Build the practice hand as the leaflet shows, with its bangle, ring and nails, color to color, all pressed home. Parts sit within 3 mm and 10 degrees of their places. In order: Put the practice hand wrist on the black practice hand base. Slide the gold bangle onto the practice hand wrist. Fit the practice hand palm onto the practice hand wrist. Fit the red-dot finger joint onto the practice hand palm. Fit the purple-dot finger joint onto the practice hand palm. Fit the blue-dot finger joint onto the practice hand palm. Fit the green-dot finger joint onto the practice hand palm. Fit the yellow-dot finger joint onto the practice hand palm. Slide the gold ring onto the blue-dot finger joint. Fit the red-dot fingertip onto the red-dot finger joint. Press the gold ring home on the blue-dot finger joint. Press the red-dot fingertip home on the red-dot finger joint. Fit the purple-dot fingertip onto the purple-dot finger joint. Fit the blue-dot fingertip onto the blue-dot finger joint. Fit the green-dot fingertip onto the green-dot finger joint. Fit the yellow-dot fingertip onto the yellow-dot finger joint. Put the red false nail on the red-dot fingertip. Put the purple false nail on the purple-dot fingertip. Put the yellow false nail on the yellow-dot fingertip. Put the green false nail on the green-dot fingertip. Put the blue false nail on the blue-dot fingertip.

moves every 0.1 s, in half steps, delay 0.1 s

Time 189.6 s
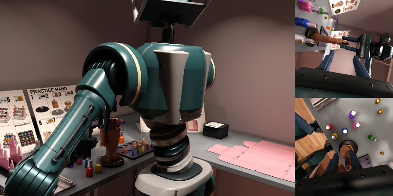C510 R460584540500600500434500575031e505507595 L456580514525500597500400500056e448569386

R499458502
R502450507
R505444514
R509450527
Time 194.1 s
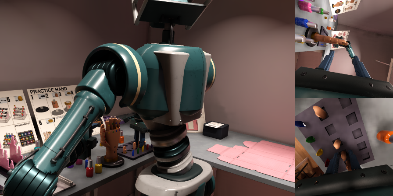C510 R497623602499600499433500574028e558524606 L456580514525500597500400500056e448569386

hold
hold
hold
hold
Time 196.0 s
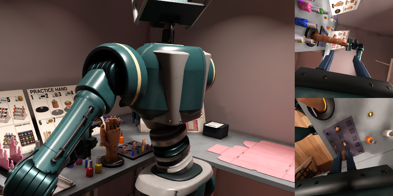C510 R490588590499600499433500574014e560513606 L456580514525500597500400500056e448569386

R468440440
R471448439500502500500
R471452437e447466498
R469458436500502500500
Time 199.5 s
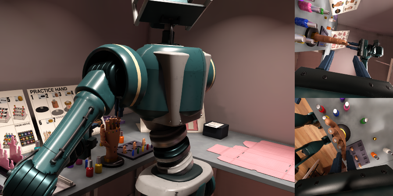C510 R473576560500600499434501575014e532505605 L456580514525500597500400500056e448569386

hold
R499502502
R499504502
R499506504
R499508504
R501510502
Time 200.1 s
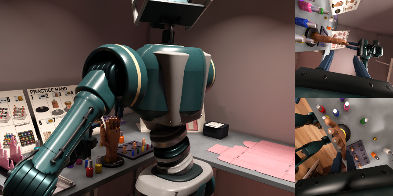C510 R473576560500600499434501575014e532505605 L456580514525500597500400500056e448569386

R501512502
R501514504
hold
R501512502
R501510502
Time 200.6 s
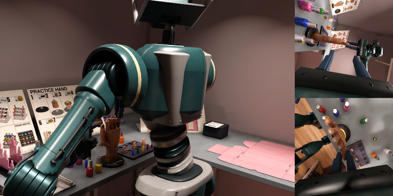C510 R473576560499600499434500575014e532505605 L456580514525500597500400500056e448569386

R501508504e496494499
R501506504e498494499
hold
hold
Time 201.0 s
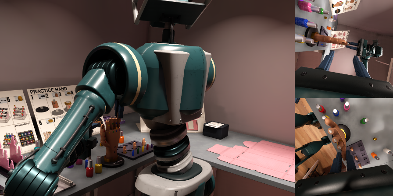C510 R473576560499600499434500575014e532505605 L456580514525500597500400500056e448569386

hold
hold
R499506502501500498509
hold
R499506504500500500509
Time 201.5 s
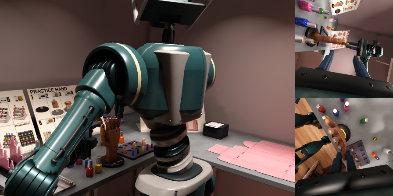C510 R473576560500600499434501575015e531504605 L456580514525500597500400500056e448569386

R501506504
R501504502502500501509
R499502502
R499498502
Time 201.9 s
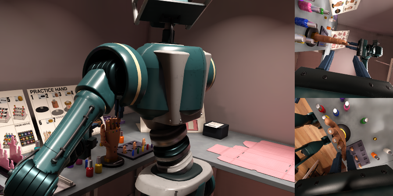C510 R473576560500600499434500575015e532504605 L456580514525500597500400500056e448569386

R501494502
R499492502
hold
R498494499500500500509
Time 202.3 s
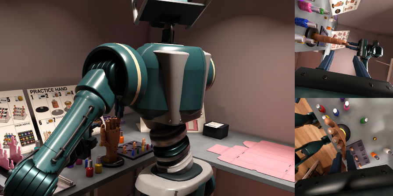C510 R473576560500600499434500575015e532504605 L456580514525500597500400500056e448569386

hold
hold
hold
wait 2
R500498500500500500514
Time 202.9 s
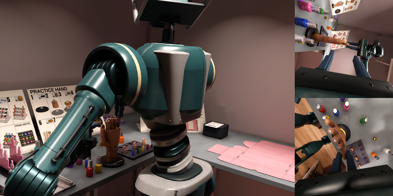C510 R473576560500600499434501575015e532504605 L456580514525500597500400500056e448569386

R500498500500500500513
hold
hold
hold
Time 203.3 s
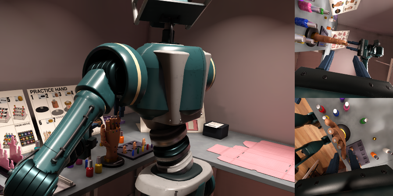C510 R473575560500600499434500575028e532504605 L456580514525500597500400500056e448569386

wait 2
R500494500
R499486502
R501476504
R504472507500500500505
R509470521
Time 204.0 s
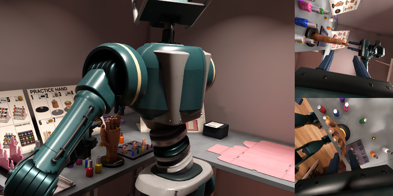C510 R473572561500600499434500575028e534502605 L456580514525500597500400500056e448569386

R513474537500498500500
R521484555500498500497
R528498567500498500500
R531518570
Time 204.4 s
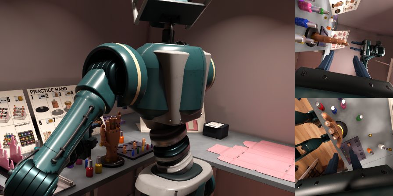C510 R477567570500600499433500575030e545504606 L456580514525500597500400500056e448569386

R531536564
R529550553502498501500e546522500
R532562544
R531572539
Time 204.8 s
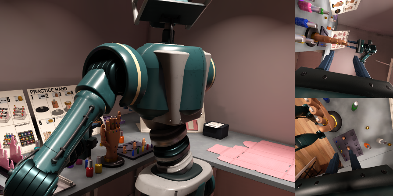C510 R484576583499600499432500574030e556509606 L456580514525500597500400500056e448569386

R532578537
R526576536
R520572532
R515568529
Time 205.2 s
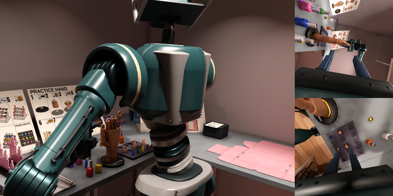C510 R490592590499600499432500574030e561516606 L456580514525500597500400500056e448569386

R510564523
R506558516
R504550509500500500500e485508502
R501542502
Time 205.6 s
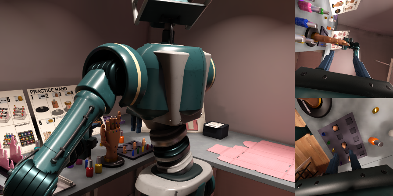C510 R492605595500600499432500574030e559519606 L456580514525500597500400500056e448569386

R500532500
R498522499
R498514499
R501508498
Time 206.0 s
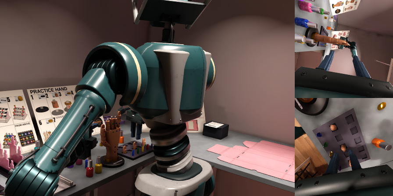C510 R492611595500600499432500574030e558520606 L456580514525500597500400500056e448569386

hold
hold
hold
R498504499500500500503
R498510499
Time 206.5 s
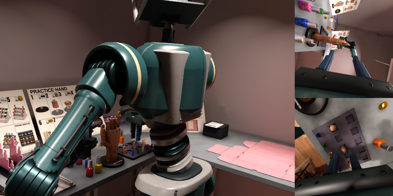C510 R492612595500600499432500574030e557521607 L456580514525500597500400500056e448569386

R499518498500500500495
R499522498
R498526499
R498528499
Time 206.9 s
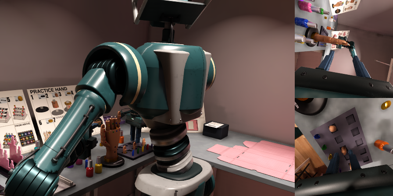C510 R491616594500600499432500574028e555523607 L456580514525500597500400500056e448569386

R500528500
R500526500
R501520498
R501512498
